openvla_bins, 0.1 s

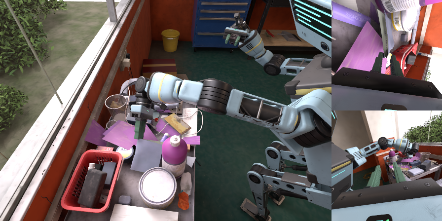R 327 -341 927, -42 63 -66, -91 -32 27, 34. L -109 105 758, -13 99 -9, -36 -13 -92, 22. Camera 1458, 0 -70 -71

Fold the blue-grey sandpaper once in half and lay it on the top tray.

128 128 128 128 128 128 79 132 117 121 136 128 127 51
